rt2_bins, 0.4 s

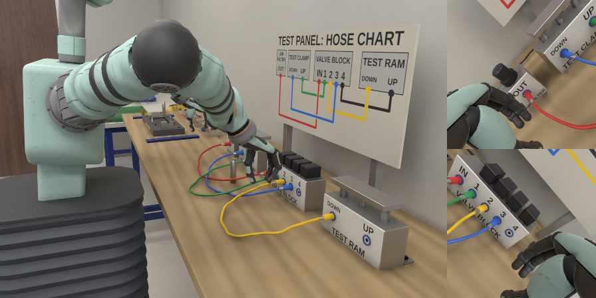R 429 -279 111, 0 0 -100, 100 0 0, 26, tips 12 20 104, 20 59 105, 5 58 105. L 428 270 114, 0 1 -100, -100 0 0, 26, tips 13 -20 105, 20 -58 105, 5 -59 105. Base. Camera 84 -1007 411, 32 91 -27, 94 -33 0

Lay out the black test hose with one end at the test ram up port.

0 128 128 128 127 128 128 173 128 128 128 128 128 128 128 128 128 128 128 128 127 128 128 171 128 128 128 128 128 128 128 128 128 141 205 128
